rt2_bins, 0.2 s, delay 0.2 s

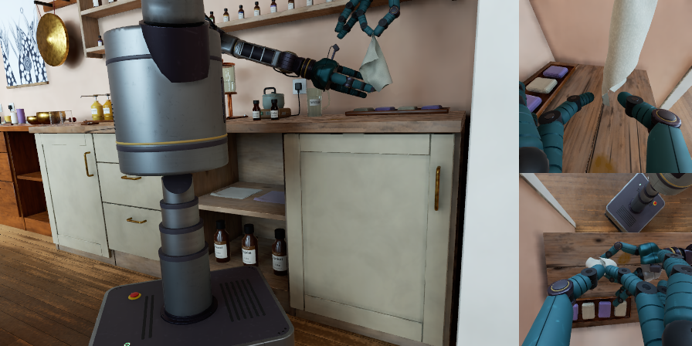R 777 70 1235, -26 -13 -96, -70 71 10, 0, tips 0 -16 233, 37 124 232, 0 10 234, -37 139 227. L 775 110 1021, 76 -54 -36, -57 -82 0, 52, tips 0 42 232, 37 -164 206, 0 -38 235, -37 -164 207. Camera -14 -1203 992, 24 95 -20, 97 -25 -5

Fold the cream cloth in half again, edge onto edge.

0 128 128 128 128 128 128 254 128 128 128 128 128 128 128 128 128 128 128 128 128 128 128 128 128 128 205 128 126 128 128 128 128 128 130 128 128 128 128
